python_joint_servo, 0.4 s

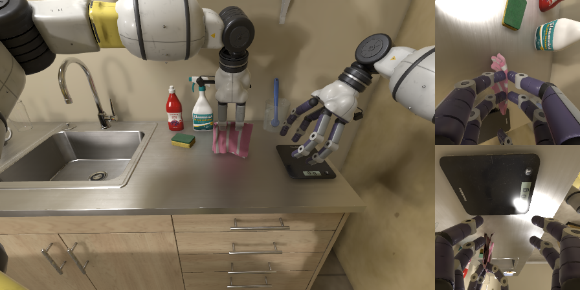R joints 98 13 -81 53 -63 92 23, 830 -6 1022, -18 44 -88, -93 -37 0, 119, tips 30 -72 235, 29 73 235, -29 72 235, -29 -72 235. L joints 123 29 -111 88 -81 81 73, 834 246 1064, 33 10 -94, 89 28 35, 0, tips 30 10 234, 29 -15 234, -29 -14 234, -29 12 235. Torso joints 521. Camera 154 33 1408, 79 31 -54, 37 -93 0
right.servo_j([1.709, 0.219, -1.416, 0.931, -1.108, 1.610, 0.403])
right.gripper.move(0.119)
right.move_thumb(0.030, -0.072, 0.235)
right.move_index(0.029, 0.073, 0.235)
right.move_middle(-0.029, 0.072, 0.235)
right.move_ring(-0.029, -0.072, 0.235)
left.servo_j([2.151, 0.503, -1.937, 1.540, -1.410, 1.419, 1.271])
left.gripper.move(0.000)
left.move_thumb(0.030, 0.010, 0.234)
left.move_index(0.029, -0.015, 0.234)
left.move_middle(-0.029, -0.014, 0.234)
left.move_ring(-0.029, 0.012, 0.235)
torso.move(0.521)

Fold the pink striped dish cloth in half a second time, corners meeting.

right.move_middle(-0.029, 0.073, 0.235)
right.move_ring(-0.029, -0.073, 0.235)
left.servo_j([2.166, 0.500, -1.945, 1.551, -1.458, 1.403, 1.288])
left.move_thumb(0.030, -0.012, 0.223)
left.move_index(0.029, 0.017, 0.218)
left.move_middle(-0.029, 0.019, 0.218)
left.move_ring(-0.029, -0.022, 0.217)
